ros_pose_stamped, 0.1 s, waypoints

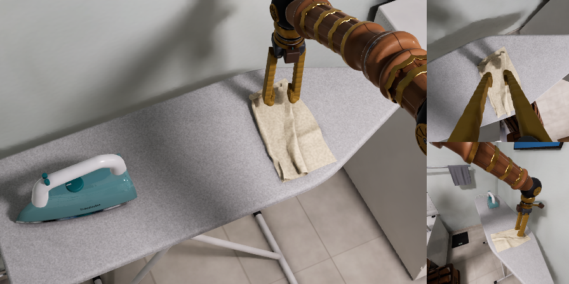R 931 -13 946, 0 -1 -100, -27 -96 0, 36. Camera 59 565 2385, 48 -22 -85, -41 -91 0
pose: {position: {x: 0.9309, y: -0.0126, z: 0.9459}, orientation: {x: 0.991, y: -0.136, z: 0.002, w: 0.002}}
gripper: {position: 0.0361}

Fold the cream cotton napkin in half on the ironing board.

pose: {position: {x: 0.8369, y: 0.0037, z: 0.9492}, orientation: {x: 0.995, y: -0.101, z: 0.002, w: 0.002}}
gripper: {position: 0.0434}
